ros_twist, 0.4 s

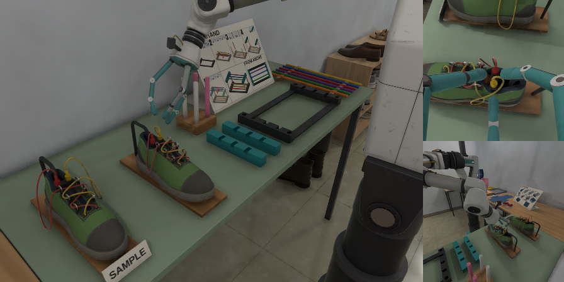R 581 -73 986, -1 64 -77, 89 -34 -30, 34, tips 0 -17 199, 15 9 200, -31 18 207. Camera -10 487 1419, 51 -67 -54, -80 -61 1

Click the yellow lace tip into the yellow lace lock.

twist: {linear: {x: 0.002, y: 0.008, z: 0.002}, angular: {x: -0.34, y: -0.03, z: 0.12}}
gripper: {position: 0.026}
thumb: {thumb_x: 0.000, thumb_y: 0.000, thumb_z: 0.000}
index: {index_x: 0.000, index_y: 0.000, index_z: 0.000}
middle: {middle_x: 0.021, middle_y: -0.010, middle_z: -0.009}
